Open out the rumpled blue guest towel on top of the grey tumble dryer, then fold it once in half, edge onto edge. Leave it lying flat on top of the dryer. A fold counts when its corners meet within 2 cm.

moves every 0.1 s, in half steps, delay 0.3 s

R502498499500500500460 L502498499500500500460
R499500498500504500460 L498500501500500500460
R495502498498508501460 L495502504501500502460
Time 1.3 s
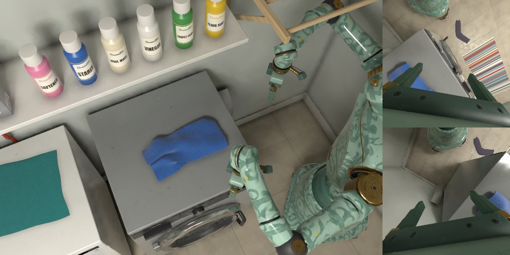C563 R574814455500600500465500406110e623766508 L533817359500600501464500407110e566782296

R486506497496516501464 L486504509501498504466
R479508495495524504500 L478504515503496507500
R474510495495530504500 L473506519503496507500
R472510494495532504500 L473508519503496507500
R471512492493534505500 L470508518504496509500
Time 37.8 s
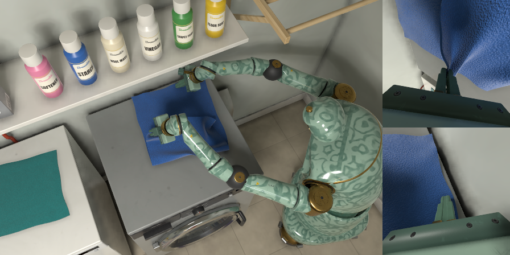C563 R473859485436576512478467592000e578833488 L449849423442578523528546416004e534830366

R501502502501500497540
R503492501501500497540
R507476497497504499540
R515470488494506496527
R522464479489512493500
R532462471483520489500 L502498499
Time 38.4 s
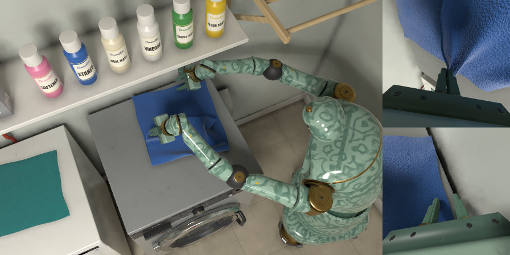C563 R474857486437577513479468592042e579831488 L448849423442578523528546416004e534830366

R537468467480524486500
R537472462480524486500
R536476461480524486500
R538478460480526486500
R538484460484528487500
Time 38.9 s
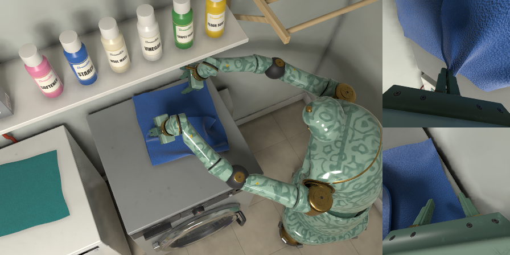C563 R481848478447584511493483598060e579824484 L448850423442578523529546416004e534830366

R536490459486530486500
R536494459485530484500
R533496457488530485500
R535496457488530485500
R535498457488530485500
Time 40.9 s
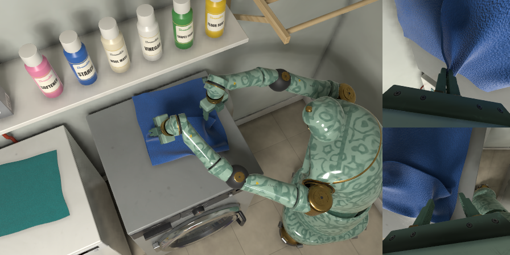C563 R513843439496600497578505562060e579814462 L448850423442578523529546416004e534830366

R504502499495506508500
R506504500492510518500e503516587 Le499498498
R508504499490514523500
R507502497487516528500
R509502496485516529500
R510504498485516529500
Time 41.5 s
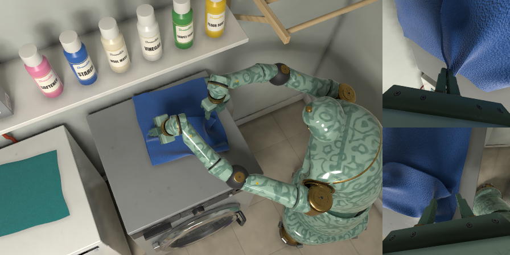C563 R513844439487599494580514558046e580817478 L448850423442578523528546416004e534830366

R510504498487516527500
R509504496487516527500
R509502496485516529500
R510502498485516529500
R510502498487516527500
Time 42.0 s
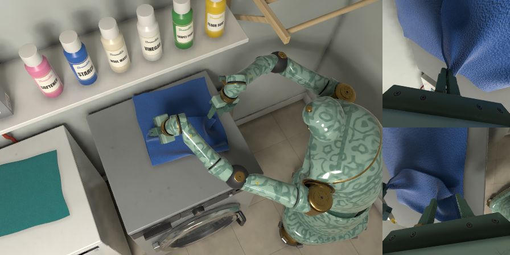C563 R515845439460590486581542541046e583828496 L448850423442578523528546416004e534830366

R510504498487516527500
R508504499488516526500
R502510499490514523500e509528518
R492518497492510518500e507518512
R481528494e501516502
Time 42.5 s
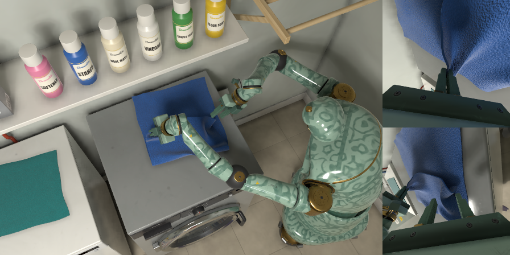C563 R517847439435574483571567522046e586839505 L448850423442578523528546416004e534830366

R473532491499500503500e495510493
R474530493e495502493
R479522495
R486514497
R493506498
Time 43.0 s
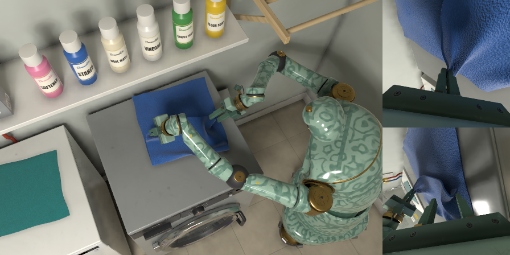C563 R513853437427566484564575514046e587842506 L448850423442578523528546416004e534830366

R497504499
L500498500
hold
hold
R504500500
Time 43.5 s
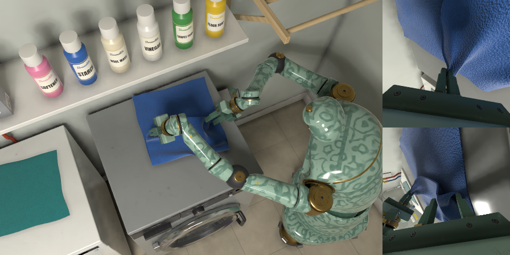C563 R510856437426566484564575514045e586843505 L448850423442578523528546416004e534830366

R507498502
R511498502
R519496504
R521498505
R520500503
R515500501
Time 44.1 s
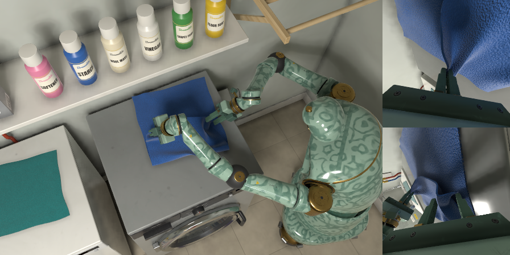C563 R511855437426566484564575515046e587843506 L448850423442578523529546416004e534830366

R510500503
hold
hold
hold
R504498500500496500500
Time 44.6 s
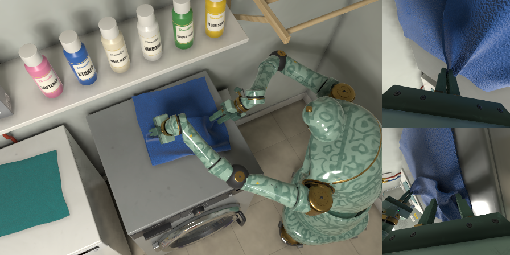C563 R515855438426566484564575514046e588843508 L448850423442578523528546416004e534830366

R506494504500490500500
R507488508500480500500
R508484510500472500500
R504486511500466500500
R501490513500464500500
R493496511500464500500
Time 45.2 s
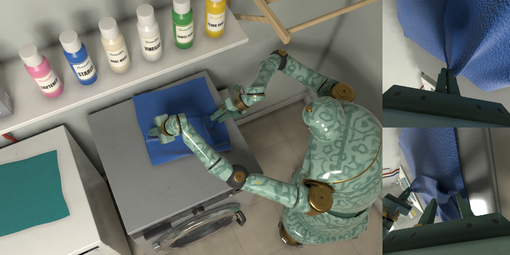C563 R516854439429566476562575521046e591845511 L448850423442578523528546416004e534830366

R492500512500466500500
R489500511500466500500
R490502512500466500500
R492502512500464500500
R492500512500466500500
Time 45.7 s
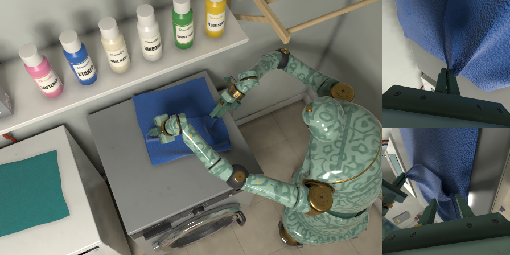C563 R515853442441566455552575541046e593848514 L448850423442578523529546416004e534830366

R492500512500466500500
R490502512501466502500
R492502512501466502500
R492502507500468500500
R491504499500474500500
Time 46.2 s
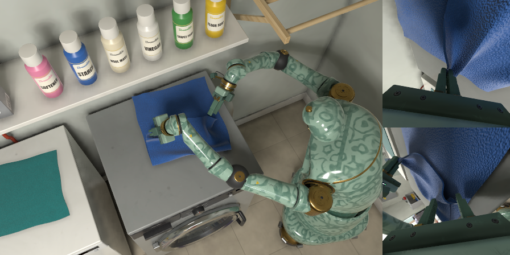C563 R512853446459566438537575555046e591849512 L448850423442578523528546416004e534830366

R491508486500482500500
R490508478
R489506472
R491504471
R492504473
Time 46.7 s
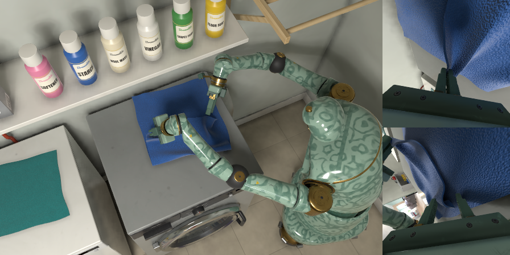C563 R509855445475566429522575562046e586846506 L448850423442578523529546416004e534830366

R494504479
R494504485
hold
hold
hold
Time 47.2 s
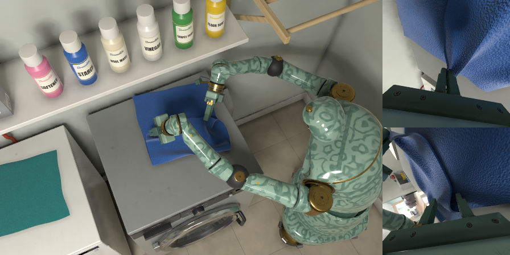C563 R507855439475566430522575562045e584846502 L448850423442578523528546416004e534830366

R499502492500500500460
R498500488500500500460
R496498491498500501472
hold
hold
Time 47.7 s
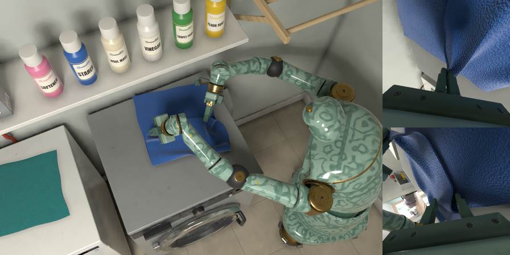C563 R506856438475566430522575562013e583846501 L448850423442578523529546416004e534830366

L502498499
hold
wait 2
R504492499505498502500 L501494497
R506484500510496505500 L500486496
R510470498518494508500 L502474489
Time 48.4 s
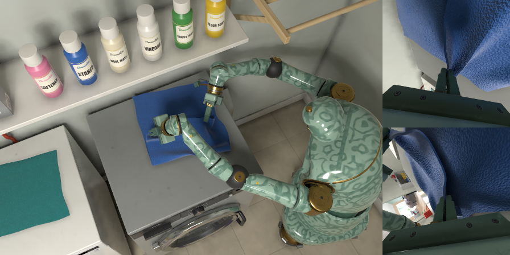C563 R506855437475566429522575562003e583846501 L448850423442578523528546416004e534830366

R510460498525490510500 L503468486
R513456495530486510500 L504464481
R514456492530486512500 L504464477
R518460485529486515500 L506466470499500498500
R522464474530486516500 L510468464500500496500
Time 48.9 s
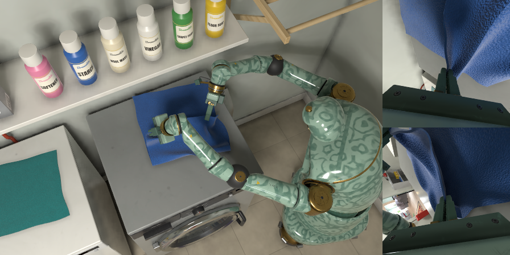C563 R507849437474574438514566574003e583835498 L448844421442578523528546416004e534827365

R527466469530484516500 L512470457500500494500
R526466467528484517500 L511470455498500494500
R527468464527484515500 L513470455498498494500
R528470461527484515500 L514472452499498492500
R530472450525484516500 L518474440501498491500
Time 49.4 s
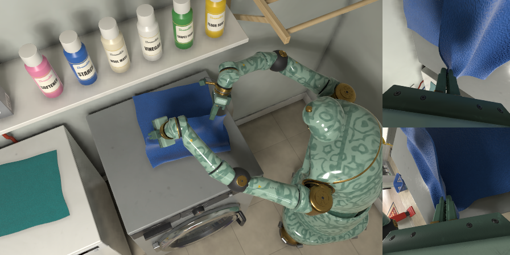C563 R513839431470585456494544590003e583822493 L450836411444580523530545416004e534823359

R532474439525484516500 L525476431500498489500
R537478428525482514500 L529482418501500487500
R538482421525484514500 L533486413505500485500
R540492419519486512500 L534498410508498486500
R540504420514488510500 L535510412510500486500
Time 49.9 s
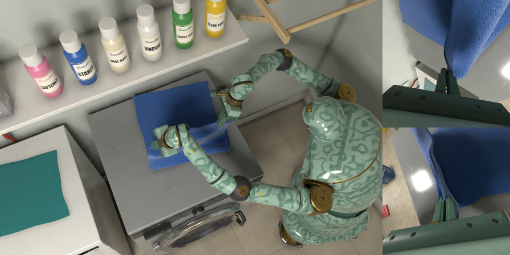C563 R520832418461588472475519595003e584811484 L455829396451584522535542416004e534821347

R539516423508490505500 L535524418512502487500
R540526425505492502500 L536534420515500490500
R539532427503494501500 L535540423518500491500
R538534432501496502500 L534542427521502492500
R532538443501498502500 L530544439519502493500e535540418
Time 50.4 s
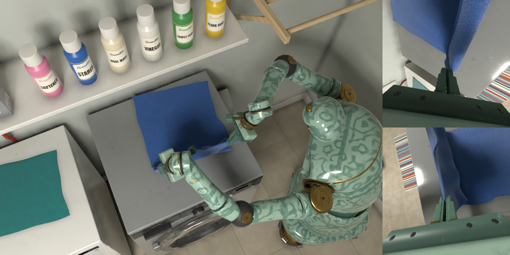C563 R530834397455587480464502593003e584807470 L465831373461587531539546420004e536828322

R528540451502498499500 L527548447518502495500
R527542458502498499500 L525550452518502497500
R526544460502498499500 L523548455520502497500
R523542464503498501500 L522546457518502497500
R520538469 L520544462517502500500
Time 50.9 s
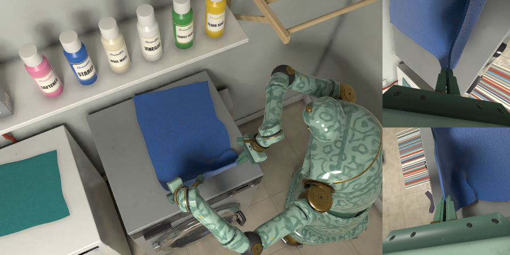C563 R538844381454587481461500592003e581810461 L473843357466582545540556428004e546840300

R518534474502500499500 L516538470514500503500
R514528480 L512532476512500504500
R511524485502500499500 L511530479510500505500
R510524488 L510528481510500505500
R509516490 L508520486508498503500
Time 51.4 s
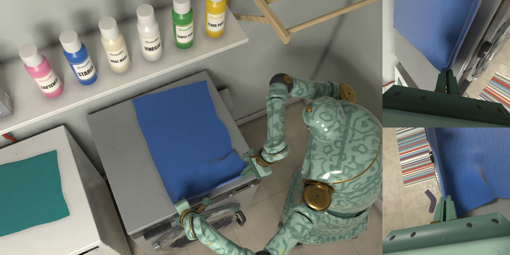C563 R543855373453587483461497592003e580813454 L478855347467575558539566436004e557846288

R506510493 L503512492
L501506497
L499502498501500502500
hold
hold
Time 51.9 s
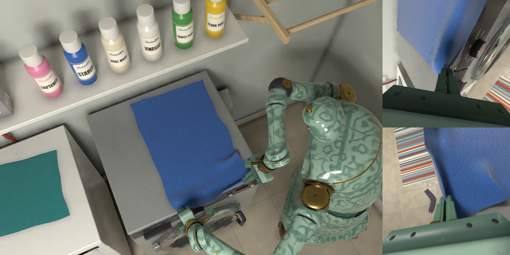C563 R544859370453587483461496592003e580815452 L480861343465570562537571441004e563847284

R503498501500500500540 L500500500500498500526
R503498501500500500540
R502498499500500500540
R502498499500502500516
L502498499
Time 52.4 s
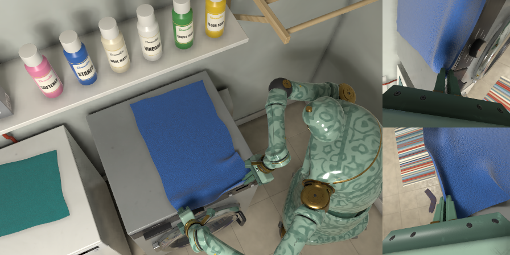C563 R545860370453587483460497592020e580815452 L480861343465570562537571441030e563847283

hold
hold
hold
R503496501
R505488502 L501498497
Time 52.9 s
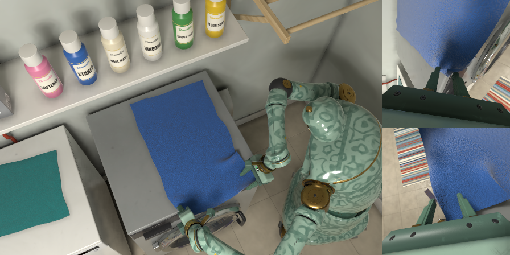C563 R545859370453587483461497592052e580815452 L480861343464570562537571441030e563847283

R510480505 L500498496
R520472507 L498496494
R527466513499500503500 L498496494
R533470520496500506500 L498496494
R536476521494502507500 L498498494
R527484515496502506500 L497498497
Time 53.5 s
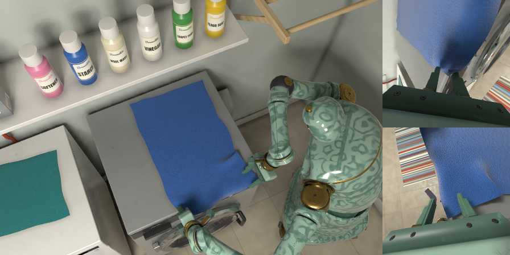C563 R548854372452586483461497592052e581811454 L479861342465570562537572441030e563847283

R519492510 L499498496
R510498505
hold
hold
hold
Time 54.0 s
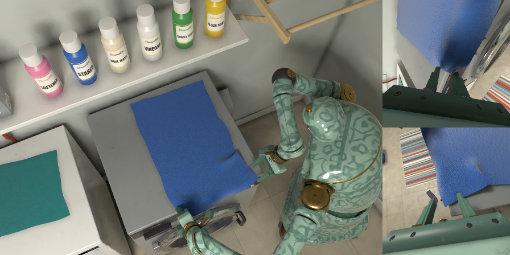C563 R554850376449584481462498592052e582808459 L479861341464570562537572441030e563847284

hold
L503496501
hold
hold
L502498499
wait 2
R502500499499498498504 L504498499499502503512
R502502499503492497500 L506498498493506505500
R501506502508486493500 L508496499488510507500
